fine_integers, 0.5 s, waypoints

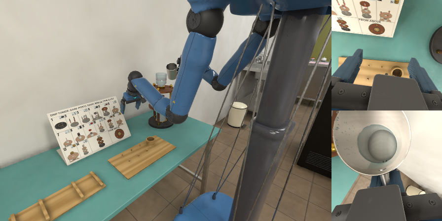R 665 -231 402, 58 -12 -80, 68 -47 56, 15. L 565 258 244, 38 2 -93, 6 -100 0, 94. Base. Camera -312 683 662, 71 -57 -41, -62 -78 1
66455,-23074,40209,22989,13083,6503,1484,56547,25750,24404,-30703,-970,-6004,9400,0,0,0

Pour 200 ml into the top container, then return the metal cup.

58536,-26034,31973,24287,13774,6307,0,56528,25697,24506,-30696,-972,-6014,9400,22,-37,5
